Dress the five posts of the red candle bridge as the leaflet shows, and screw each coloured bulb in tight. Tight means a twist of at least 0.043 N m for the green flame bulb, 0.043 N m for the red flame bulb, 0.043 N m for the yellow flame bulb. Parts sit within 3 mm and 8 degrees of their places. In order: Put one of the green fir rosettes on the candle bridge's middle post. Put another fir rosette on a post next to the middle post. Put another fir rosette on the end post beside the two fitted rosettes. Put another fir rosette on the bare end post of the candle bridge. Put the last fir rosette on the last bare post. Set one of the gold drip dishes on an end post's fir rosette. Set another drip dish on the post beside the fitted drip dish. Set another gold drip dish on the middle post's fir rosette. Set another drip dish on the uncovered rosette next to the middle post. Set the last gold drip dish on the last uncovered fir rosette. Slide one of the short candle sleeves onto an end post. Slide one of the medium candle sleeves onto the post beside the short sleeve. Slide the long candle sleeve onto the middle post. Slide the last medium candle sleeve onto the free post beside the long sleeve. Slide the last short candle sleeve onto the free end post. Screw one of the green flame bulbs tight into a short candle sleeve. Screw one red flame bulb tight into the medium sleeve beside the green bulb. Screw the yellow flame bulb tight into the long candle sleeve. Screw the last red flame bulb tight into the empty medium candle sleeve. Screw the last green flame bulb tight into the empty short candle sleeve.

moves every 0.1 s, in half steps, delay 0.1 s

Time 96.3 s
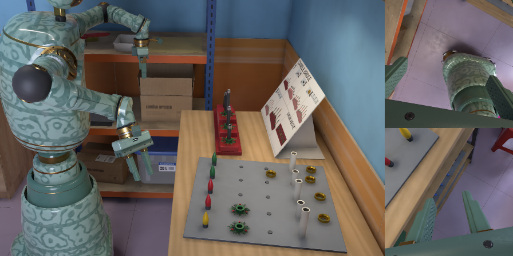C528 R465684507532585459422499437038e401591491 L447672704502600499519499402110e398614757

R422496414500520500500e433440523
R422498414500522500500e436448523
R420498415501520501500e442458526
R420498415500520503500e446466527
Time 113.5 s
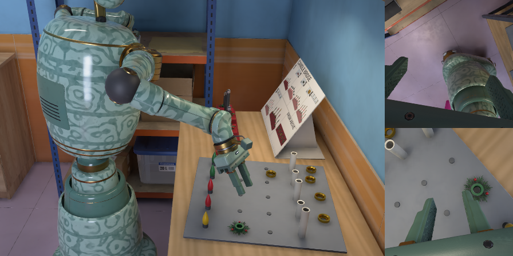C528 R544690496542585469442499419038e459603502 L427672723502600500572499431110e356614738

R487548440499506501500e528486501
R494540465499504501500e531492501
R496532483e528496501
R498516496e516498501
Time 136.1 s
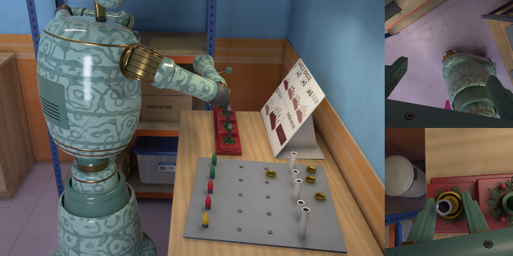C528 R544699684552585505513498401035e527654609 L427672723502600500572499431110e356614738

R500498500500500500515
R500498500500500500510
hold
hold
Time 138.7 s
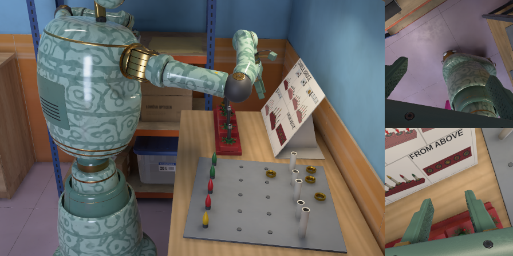C528 R573661615537592489475498403045e538625551 L427672723502600500572499431110e356614738

R566504409500518506500
R569504411502516504500
R570506413502516504500
R573510412503516505500
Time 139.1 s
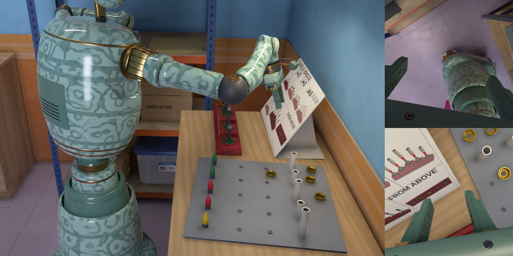C528 R587662595531594485463498407045e533622541 L427672723502600500572499431110e356614738

R572520417502516504500
R569536423502516504500
R562562434502514504500
R551582449501510501500
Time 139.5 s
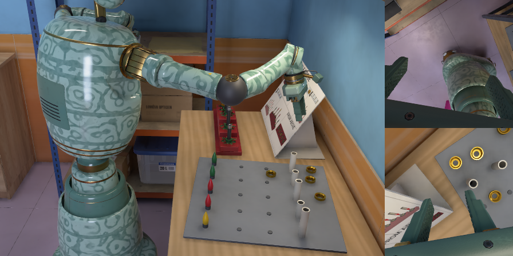C528 R604668576524596484451498413045e533623541 L427672723502600500572499431110e356614738

R536596463500506500500
R523602475500504500500
R513594485
R507582495500502497500
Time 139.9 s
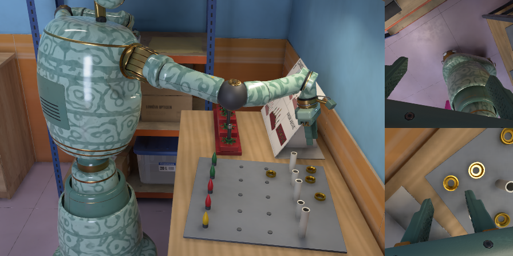C528 R610689568522596483447497415045e534629544 L427672723502600500572499431110e356614738

R503560500
R499538501
R499518501
R499506501
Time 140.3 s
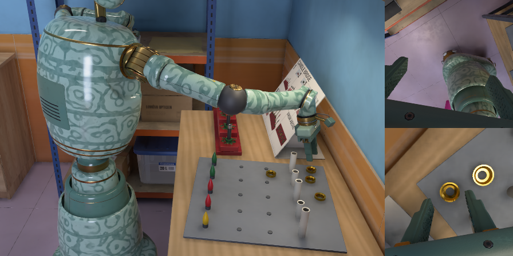C528 R611699567523596483447498415045e534632546 L427672723502600500572499431110e356614738

hold
R499500501
hold
hold
R503514497501500501508
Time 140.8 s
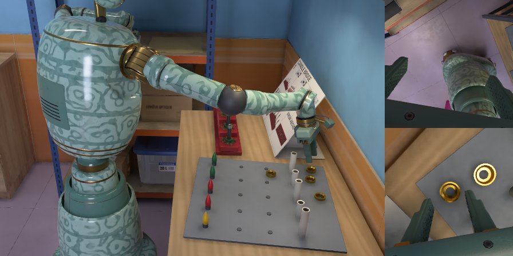C528 R611700567523596483447498415045e534633546 L427672723502600500572499431110e356614738

R508530494
R508542494
R505542497
R501534499
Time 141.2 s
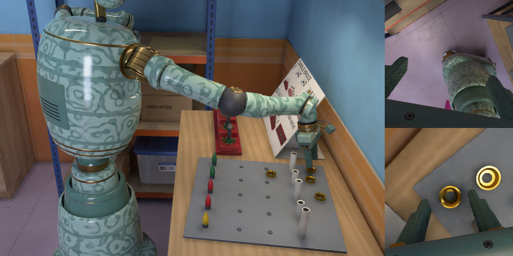C528 R613707567522596484447498415053e534637549 L427672723502600500572499431110e356614738

R500524500
R499512499
hold
hold
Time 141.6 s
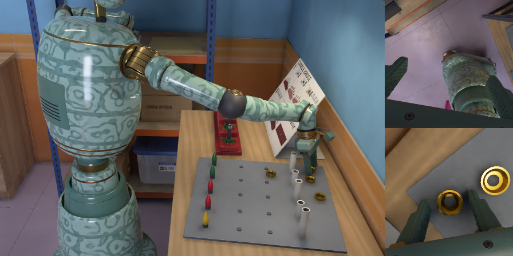C528 R613712566522596483447498415053e534638550 L427672723502600500572499431110e356614738

R500498500
R500500500500500500478
hold
R500498500
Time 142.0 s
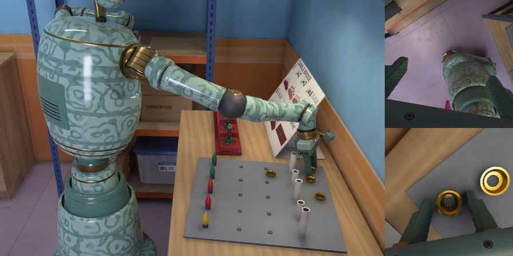C528 R613712566522596483447498415035e534638551 L427672723502600500572499431110e356614738

R500498500500500500493
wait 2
R500476500
R500452500
R499424499
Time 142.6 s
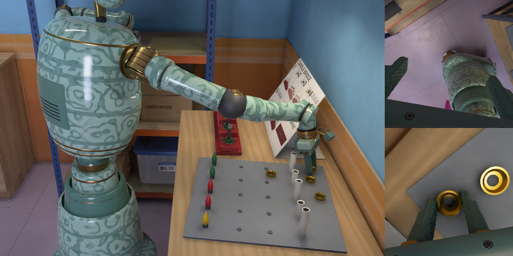C528 R613710567522596483447498415035e535637550 L427672723502600500572499431110e356614738

R499404499500500500500
R499390499
R495390503
R484398515500498500500
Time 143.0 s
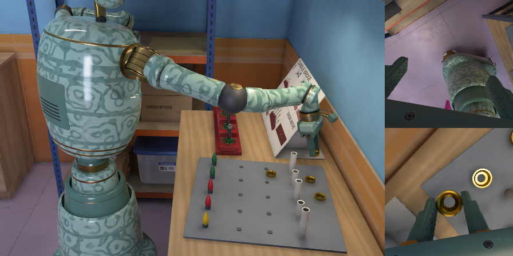C528 R613688566523596483447498415035e534628544 L427672723502600500572499431110e356614738

R469410529500496500500
R449436548499492501500
R431460565500488503500
R422476575500486503500
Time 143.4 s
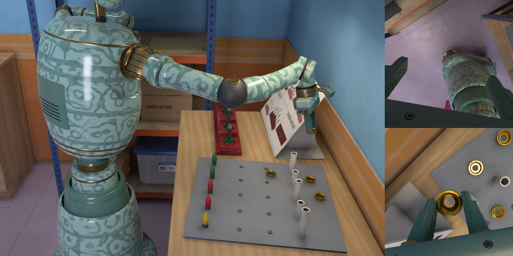C528 R605672574524596484451498413035e532623540 L427672722502600500572499431110e356614738

R421484579501486501500
R422488581501486501500
R424488585500486503500
R425490586500486503500
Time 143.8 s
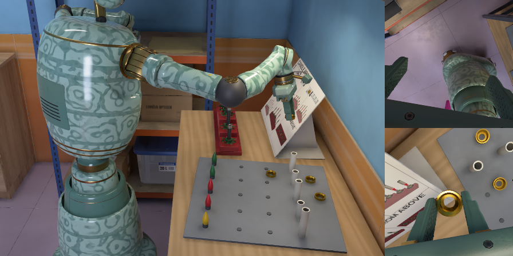C528 R589668591526596487460498408035e533623540 L427672723502600500572499431110e356614738

R426492589500486503500e518508537
R428494589500486503500
R430494590501484501500
R431498592501484501500
